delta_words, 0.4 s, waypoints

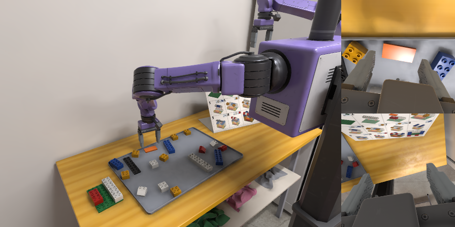R 471 166 1191, 0 100 0, 88 0 47, 94. L -112 590 913, 0 100 -1, 89 0 45, 76. Base. Camera 640, -1 43 90, 100 2 0

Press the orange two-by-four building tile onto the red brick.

R up 1 near 1 tipaway 0 L down 2 away 1 tipaway 0 B500500500
